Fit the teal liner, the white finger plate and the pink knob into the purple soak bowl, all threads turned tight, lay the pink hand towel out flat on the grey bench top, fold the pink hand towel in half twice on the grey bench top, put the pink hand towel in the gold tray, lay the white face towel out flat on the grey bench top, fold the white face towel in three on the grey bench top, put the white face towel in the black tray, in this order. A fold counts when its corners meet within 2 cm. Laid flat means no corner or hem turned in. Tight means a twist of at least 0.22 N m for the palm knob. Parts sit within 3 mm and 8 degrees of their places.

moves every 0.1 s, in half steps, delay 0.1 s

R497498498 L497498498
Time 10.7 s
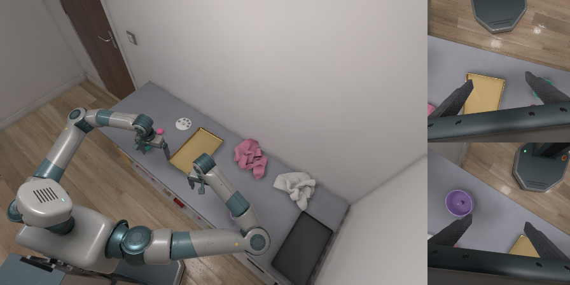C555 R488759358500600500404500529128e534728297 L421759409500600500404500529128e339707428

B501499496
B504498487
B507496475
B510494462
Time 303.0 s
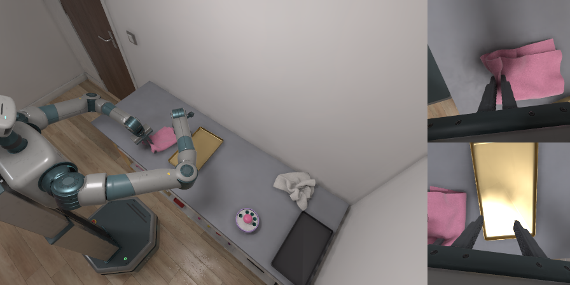C555 R453788446500600500564500423074e465723361 L393811461512598514570482570011e313746496

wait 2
L492498494497506505517
L485498490493512507534
L480498486490510510500
L477498484489506509518
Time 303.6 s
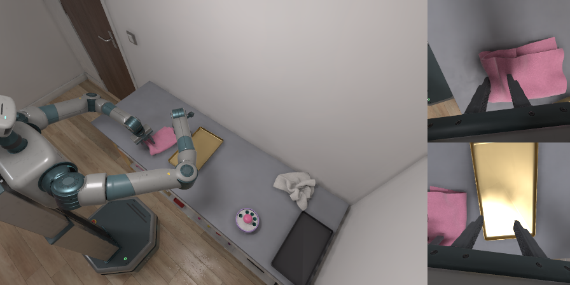C555 R453788446500600500564500423074e465723361 L392811460510599511573486567045e312745496

L478496482489502509500
L478496482489500509517
L478496482489500509500
L480494484489500509500
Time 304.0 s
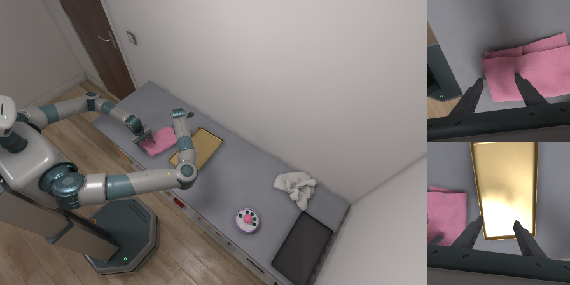C555 R453788446500600500564500423074e465723361 L389810457504600504574494567080e312746497

L486482488
L493468493
L496450495
L498438496
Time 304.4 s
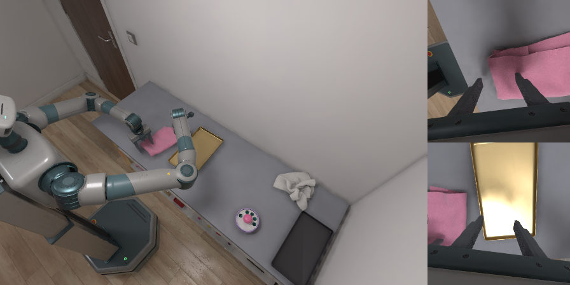C555 R453788446500600500564500423074e465723361 L387807455501600500575500567080e312744497

L498432496
L497434498
L498442499
L497454501
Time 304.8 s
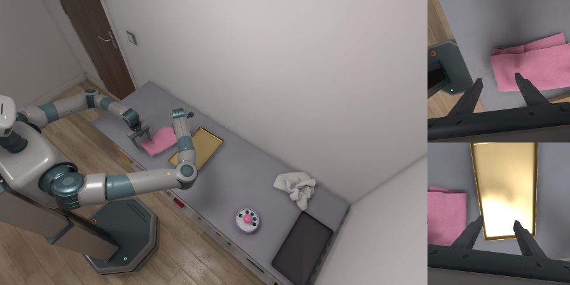C555 R453788446500600500564500423074e465723361 L387796455501600500574499567080e314739499

L497472498
L497486501
hold
hold
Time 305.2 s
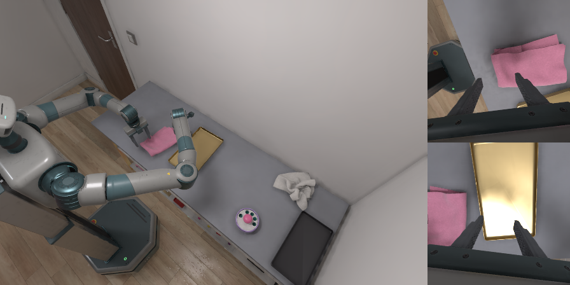C555 R453788446500600500564500423074e465723361 L386791455501600500575499567080e315737500

hold
R492498509500508500503 L489496509500506500497
R483500517500516500496 L479492520500514500492
R473502532500528500500 L466488535500522500500
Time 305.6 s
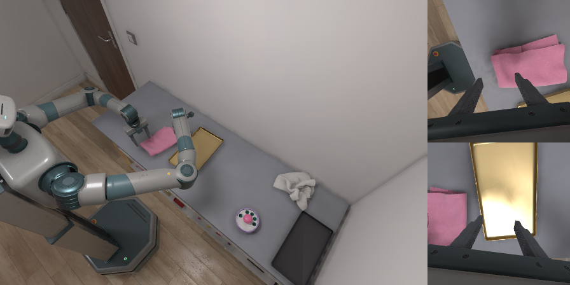C555 R452788447500600500561500421069e464723363 L385791456501600500577500564072e313737501

R466504542500536500500 L456486545500528500495
R464506548500542500500 L450484551500532500500
R463506550500544500495 L449484552500532500494
R464506548501544498500 L450484551500532500500
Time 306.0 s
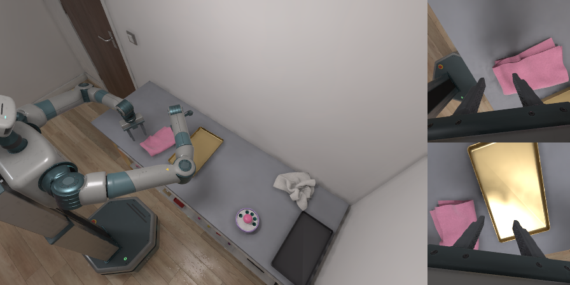C555 R447789455500600500541500409065e461726371 L378789465501600500587499549061e304733506

R464506548501544498500 L453486550500532500500e442470528
R464506548500544500500 L459490552502534501500
R464504548500544500496 L465494554502534501497
R464504548500544500500 L476496556500532500507
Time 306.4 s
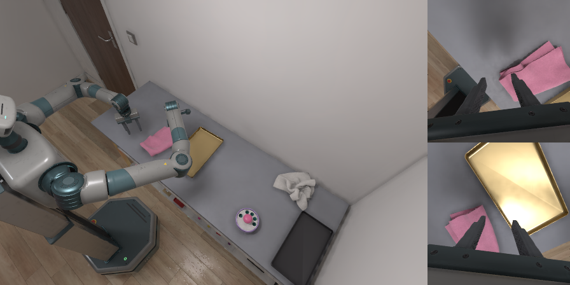C555 R441791464500600500515500401061e456728380 L370787474500600500595500531058e294728510

R464506548501542498500 L480496557500532500500
R464508548501542498500 L483498556500532500500
R466508549501542498495 L481496555501534498497
R467506548502544501500 L484498555501532498500
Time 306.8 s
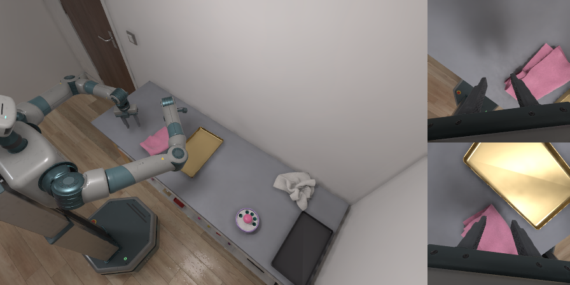C555 R435792473500600500488500401056e450730389 L367787484501600500599500511056e287725512

R465508547502544501497 L483496556501532498497
R464516548500544500500 L484498555502532501500
R462528551501544498497 L481498555502534501500
R461540553501544498500 L481498555502534501500
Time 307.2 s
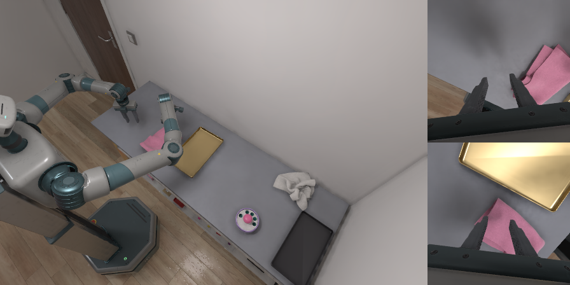C555 R429795482500600500462500407050e443732398 L365787494500600500600500491053e281722514

R461546553501542498500 L481500555500532500497
R461544549500538500500 L485498550500528500500
R466540545503534499497 L486498541501526498500
R473532535503528499500 L489498534501522498500
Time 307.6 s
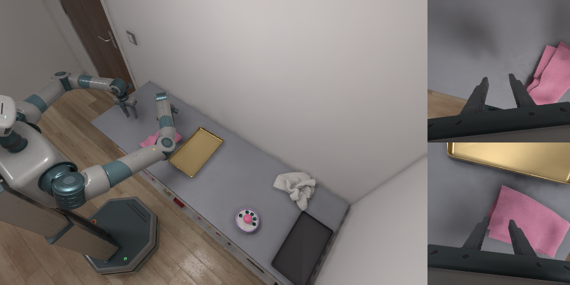C555 R422803491500600499441499419047e433735406 L362787504500600500596499473050e277720514

R481524524503522499500 L493498524501516498500
R489512512 L497498515500510500500
R495504504500506500500
hold
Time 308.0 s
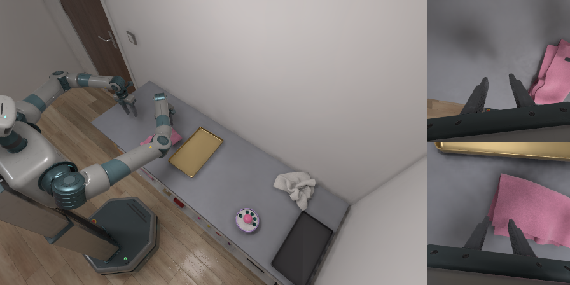C555 R419807494500600500433500426047e429736409 L361787507501600499594499465050e275720515

hold
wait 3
R501498496 L501496496
R503496495 L502496494
hold
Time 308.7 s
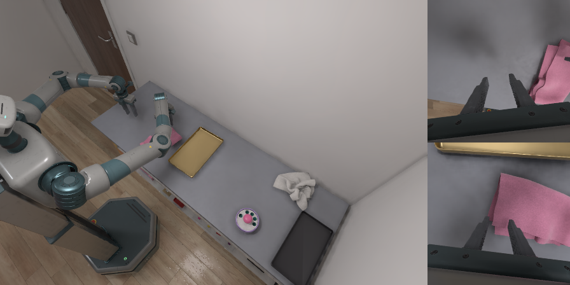C555 R419807495500600500433500426047e428736409 L361787507501600499594499465050e275720515

hold
R499498497
hold
hold
R498510496
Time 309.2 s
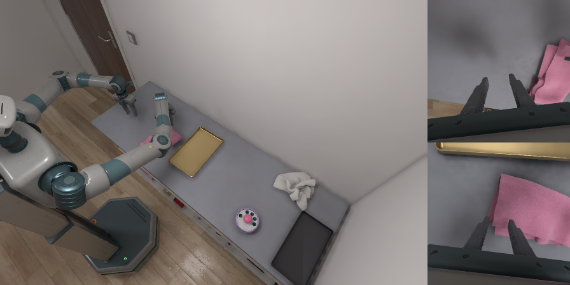C555 R420807494500600500433500426047e429736409 L361787507501600500594499465050e275720515

R497522498500500500503
R497532498
R496532499
R497532498503500499496
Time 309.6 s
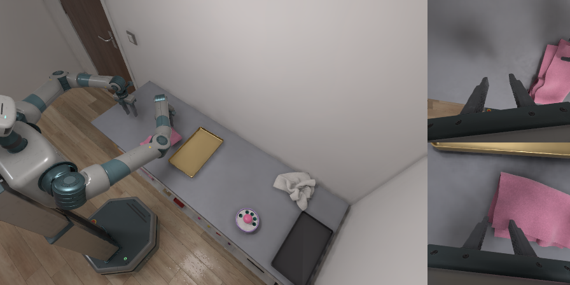C555 R419811495500600500433500426050e427738410 L361787507501600500594499465050e275720515

R495530497
R498520496
R499508497500500500500
hold
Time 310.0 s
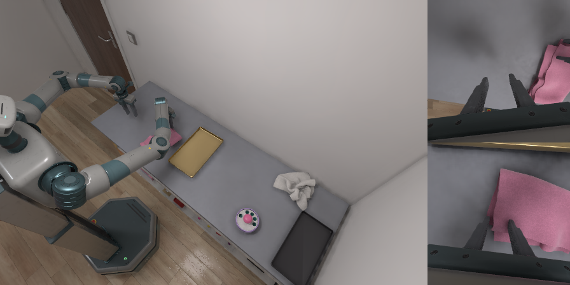C555 R419815495500600501433501426046e426740409 L361787507501600500594499465050e275720515

hold
hold
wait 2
R497498493505500496492
R494498491510500492485
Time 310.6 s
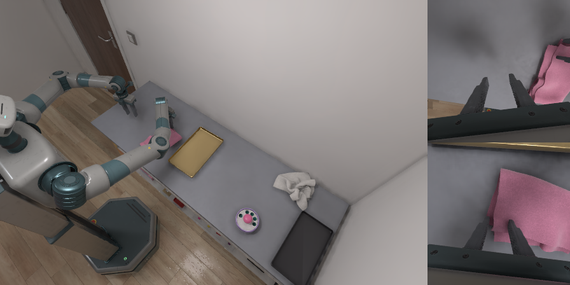C555 R419815495500600500433500426043e426740409 L361787507501600500594499465050e275720515

R492498490514500487500
R492498490516500487492
R494498488516500487500
R495500489515500489492
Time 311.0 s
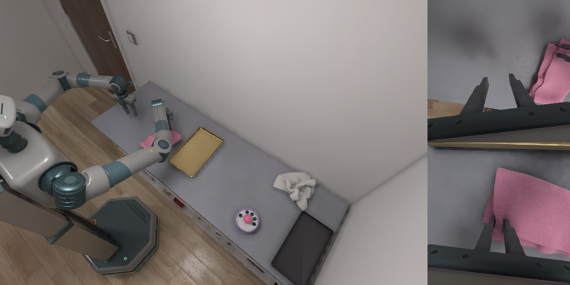C555 R418815494507599508433511426023e430743403 L361787507501600499594499465050e275720515

R494500488511500491500
R492500490510500492492
R492500490
R492502490504500498493
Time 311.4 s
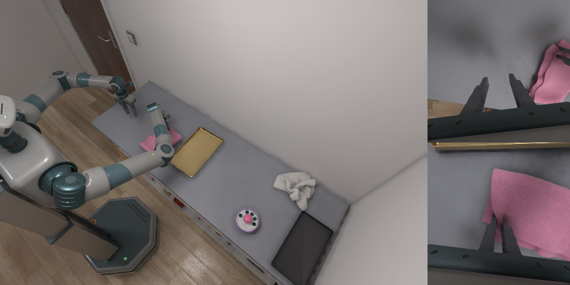C555 R417815492513598516434520427014e433745400 L361787507501600499594499465050e275720515

R493502493500500500493
R493502493500500500494
R496502495500500500494
R498502496500500500494
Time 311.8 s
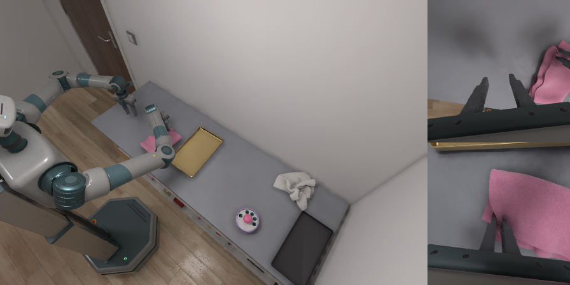C555 R416815492514598516434521428013e433746399 L361787507501600499594499465050e275720515

hold
hold
R502482490496494502500 L507500497502496501500
R510460482493488503500 L511500498502490501500
R519432472491480503500 L519502496500484500500
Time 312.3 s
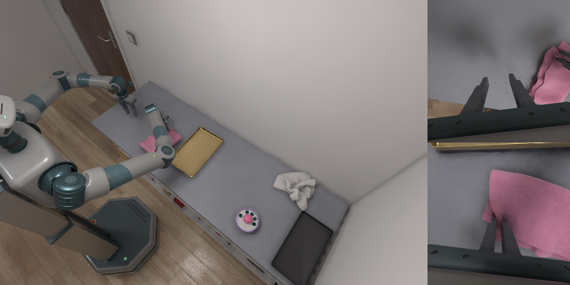C555 R416812490513598515437520425013e434744399 L362787507501600500595499467050e276720515

R526418467491474503500 L524504497500478500503
R525424464489468505500 L528504498500476500500
R524438465489464505500 L527504499500474500495
R523456467491462503500 L527504499500474500500
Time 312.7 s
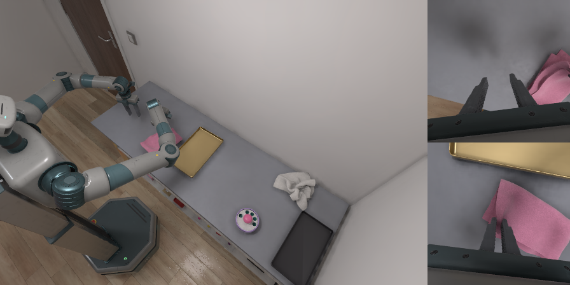C555 R420800485508599511451514414012e441737396 L366788507500600500598500481048e281721514

R523468467491462503500 L526504501500474500500
R523472467491462503500 L528504502501476498500
R523472467491464503500 L529504501501476498500
R520472468493464503500 L530506499501476498500
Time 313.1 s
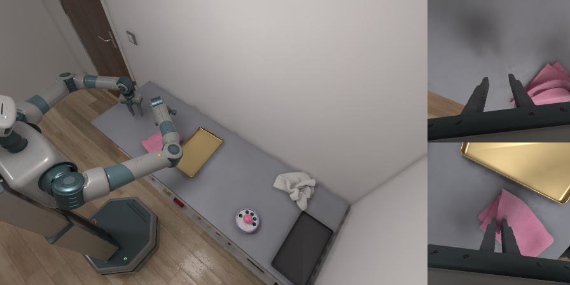C555 R424795480504600507472508404012e446732393 L371789508501600500600499496049e285723513

R519474469493462503500 L527506499500474500503
R522476469493462503500 L528506498500476500500
R522476469491462503500 L527504499502476501496
R522478469492464502500 L528504498502476501500e535500492
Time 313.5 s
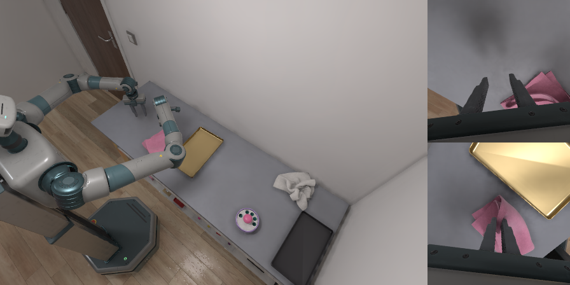C555 R428791475501600503494504400012e450729390 L376791508501600500599499511050e290724512

R522480469493462503500 L528504498500474500497
R522490469496462502500 L527506499500474500500
R523498467497462501500 L527506499500476500500
R522504469500462500500 L529506501501476498500
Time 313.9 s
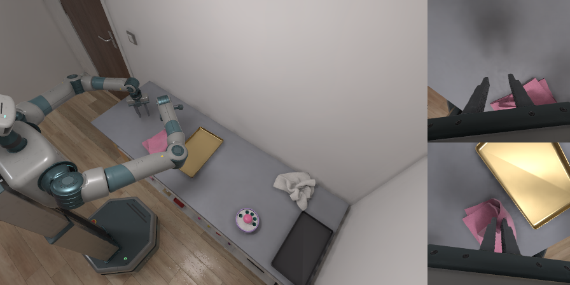C555 R432789469500600500517500402011e453726386 L381792508500600500596500527047e295724511

R521506470500462500495 L529504501501476498500
R521508470500462500495 L527506499501474498503
R521508470500462500495 L526504501500474500500
R523508470500462500495 L527506499500476500496
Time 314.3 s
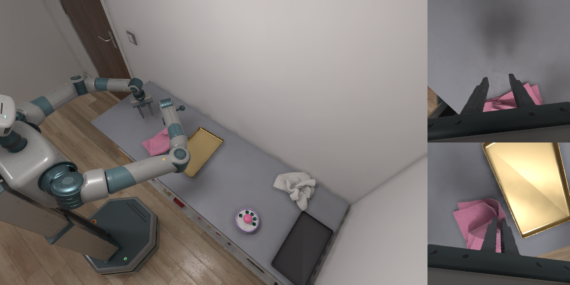C555 R436790465500600501540500408007e456725381 L386793509501600500591499541050e300725509

R524506468500462500500 L528506498500476500500
R524506468500462500500 L528506498500476500500
R523506470500462500500 L528504498500476500500
R521506473500464500500 L524504500501476498500
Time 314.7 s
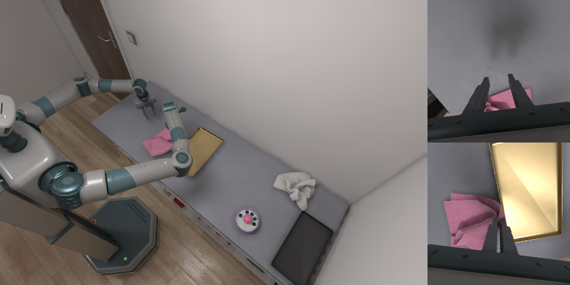C555 R440792459500600501560501420007e459725376 L391795509500600499584500554046e305727507

R517504475500468500500 L523504499501480498500
R514504480498474499500 L517504500501484498500
R511502484498482499500 L513500499500488500500
R505502489500490500500 L508500498500492500500
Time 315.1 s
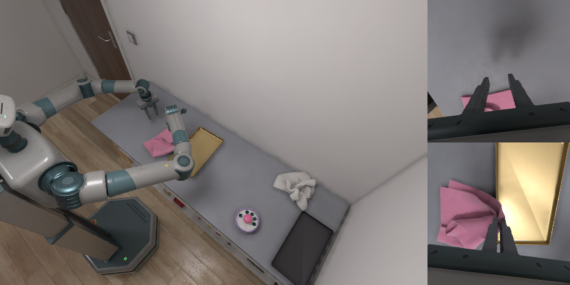C555 R443793456500600500573500431007e461724372 L395796509501600500578500563046e309727506

L503498499
hold
R498496499
hold
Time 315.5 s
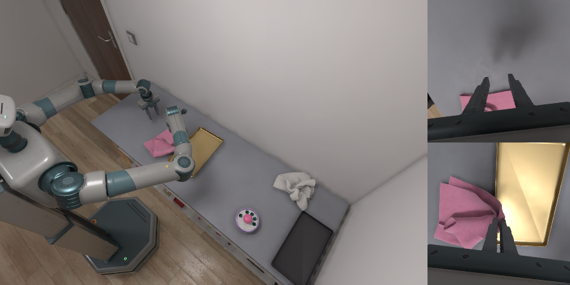C555 R444793455500600500574501433007e461724371 L395796509501600500577500564046e309727506

hold
hold
R497498501
L496498499
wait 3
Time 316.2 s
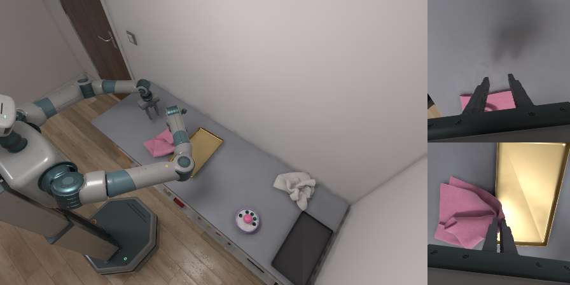C555 R444793456500600500574501433007e461724372 L395796509501600500577500564046e309727506

hold
hold
L533516481499500502500
L568532465498498503500
L594548448
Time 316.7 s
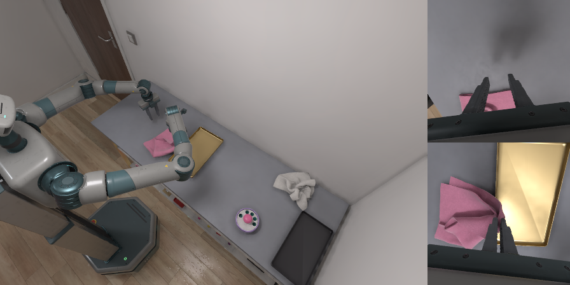C555 R443793456500600500574500433007e461724372 L400798507500600499577501564046e315728503

L597556448498498503500
L581572454499498502500
L561582462
L533564477
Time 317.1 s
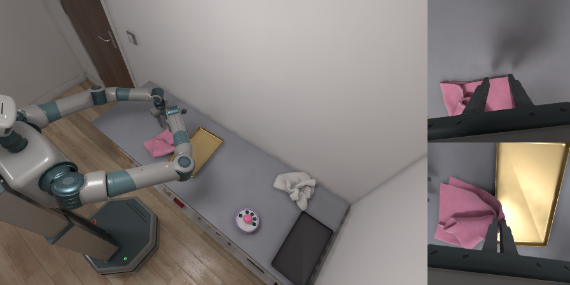C555 R444793455499600500574501433007e461724372 L415810499497600497576504565046e332732492

L514534487
hold
hold
hold
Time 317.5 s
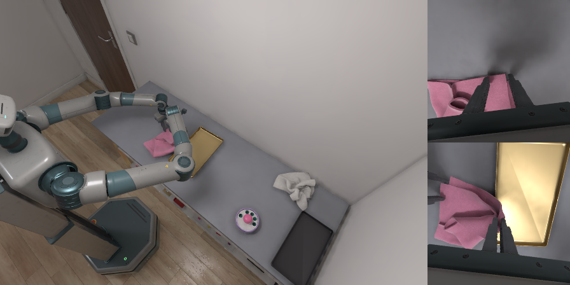C555 R444793456500600500574501433007e461724372 L417815497498600497576503565046e334734489

L498504499
L499512497
L499518497
L499518497
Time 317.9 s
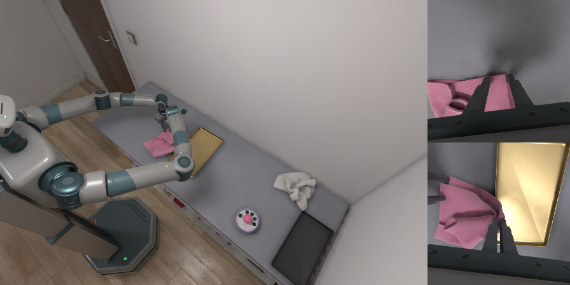C555 R444793455499600500574501433007e461724372 L417817497498600497576503565046e335735488

hold
L497504498
L497502498500500500497
L498502499500500500496
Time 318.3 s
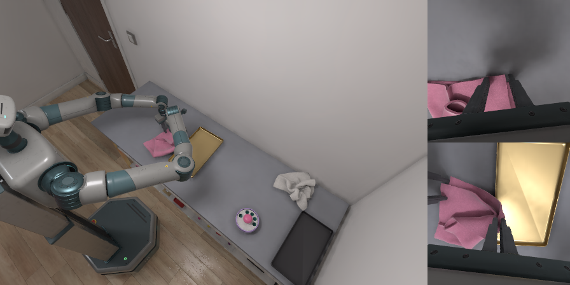C555 R444793455500600500574501433007e461724372 L417818497498600497576503565046e335736488

L498502499500500500490
L498500499501500498503
hold
R497498501
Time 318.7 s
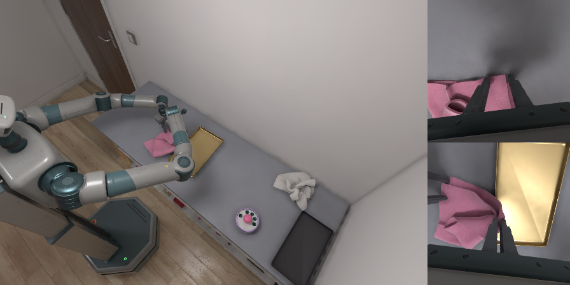C555 R444793455499600500574501433007e461724372 L418818497498600497576503565045e335736488

hold
hold
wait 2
L495500497504500498494
L495500494505500496490
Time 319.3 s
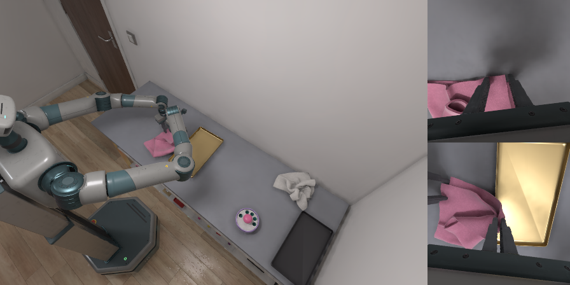C555 R444793456499600500574501433007e461724372 L418818497498600498576503565039e335736488

L491500492506500495494
L491500492506500492490
L490500490506500492500
L490500490506500492495
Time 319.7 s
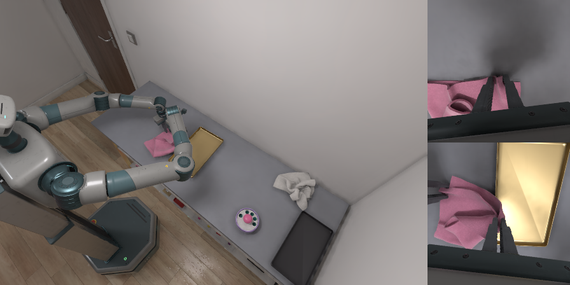C555 R444793456499600500574501433007e461724372 L417818496503600502576497565025e330737491

L487502491506500492500
L488502492506500492493
L488502492
L490502493504500498496
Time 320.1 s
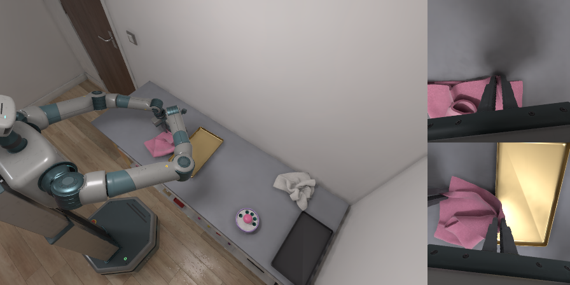C555 R444793456499600500574501433007e461724372 L415817494507600505575491565012e326739493

L488502492
L488502492
hold
hold
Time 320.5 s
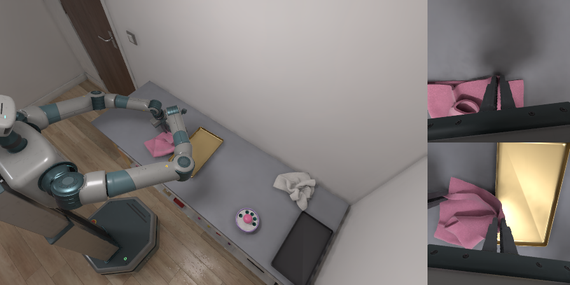C555 R444793456499600500574501433007e461724372 L414817493507600506575490565007e324739493

hold
L496502499500500500495
hold
L494502498
